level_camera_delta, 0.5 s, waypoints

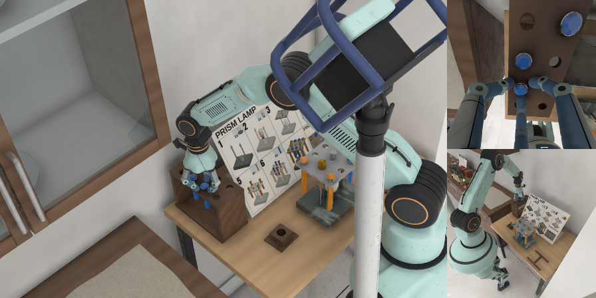R -166 1295 1192, 0 100 0, 95 0 32, 30, tips 0 -23 146, 20 11 147, -20 11 147. Base. Camera 2231, -6 70 72, 100 9 0

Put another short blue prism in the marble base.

R500500499500502500486t500508499i492496498m509495498 B500500500
